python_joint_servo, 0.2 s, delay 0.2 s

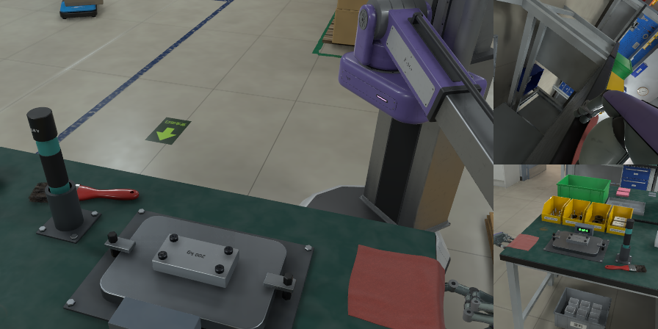R joints -74 74 300 -84 -80 14, 473 663 766, 70 -70 -12, 70 71 -9, 80, tips 15 0 122, 24 95 122, 7 95 123, -9 31 79, -18 32 71. Torso joints 526. Camera 1022 979 1425, -39 -73 -56, -89 46 1
arm.servo_j([-1.291, 1.299, 0.300, -1.460, -1.391, 0.249])
arm.gripper.move(0.080)
arm.move_thumb(0.015, 0.000, 0.122)
arm.move_index(0.024, 0.095, 0.122)
arm.move_middle(0.007, 0.095, 0.123)
arm.move_ring(-0.009, 0.031, 0.079)
arm.move_little(-0.018, 0.032, 0.071)
torso.move(0.526)

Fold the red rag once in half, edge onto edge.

arm.servo_j([-1.297, 1.321, 0.297, -1.454, -1.393, 0.233])
arm.gripper.move(0.081)
arm.move_thumb(0.014, 0.000, 0.122)
arm.move_middle(0.006, 0.096, 0.123)
arm.move_ring(-0.009, 0.031, 0.078)
arm.move_little(-0.018, 0.033, 0.070)
